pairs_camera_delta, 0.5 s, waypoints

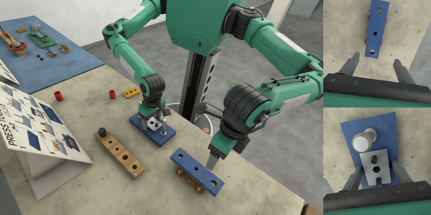R -44 68 780, -6 72 70, -68 48 -55, 70. L 166 142 517, -6 72 70, 69 -47 55, 80. Camera 631, 6 -71 -70

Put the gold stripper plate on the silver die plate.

R: position x=+2 y=-13 z=-12 grip=+1 | L: position x=+0 y=+0 z=+0
